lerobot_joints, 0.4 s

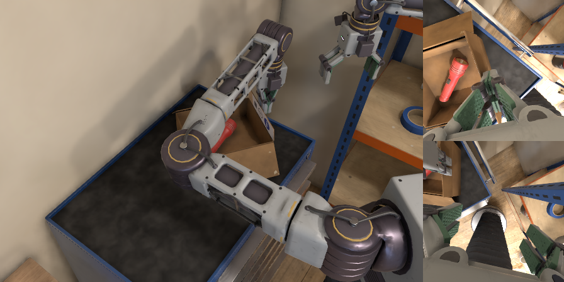R joints 127 10 -103 83 -53 90 -112, 503 74 284, 0 0 -100, 0 -100 0, 112. L joints 86 51 -74 97 88 -103 54, 587 256 133, 0 0 -100, 15 -99 0, 0. Torso joints 377. Camera -276 562 966, 66 -11 -74, -16 -99 1
{"right_j1.pos": 127.2, "right_j2.pos": 10.5, "right_j3.pos": -102.8, "right_j4.pos": 82.9, "right_j5.pos": -53.4, "right_j6.pos": 90.1, "right_j7.pos": -111.6, "right_grip.pos": 100, "left_j1.pos": 85.5, "left_j2.pos": 51.0, "left_j3.pos": -74.1, "left_j4.pos": 97.3, "left_j5.pos": 88.5, "left_j6.pos": -102.6, "left_j7.pos": 54.4, "left_grip.pos": 0, "t1.pos": 377.0}

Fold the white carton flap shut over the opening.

{"right_j1.pos": 127.2, "right_j2.pos": 10.5, "right_j3.pos": -102.8, "right_j4.pos": 82.9, "right_j5.pos": -53.4, "right_j6.pos": 90.1, "right_j7.pos": -111.6, "right_grip.pos": 100, "left_j1.pos": 85.1, "left_j2.pos": 52.6, "left_j3.pos": -73.9, "left_j4.pos": 97.6, "left_j5.pos": 88.4, "left_j6.pos": -102.5, "left_j7.pos": 53.2, "left_grip.pos": 0, "t1.pos": 377.0}
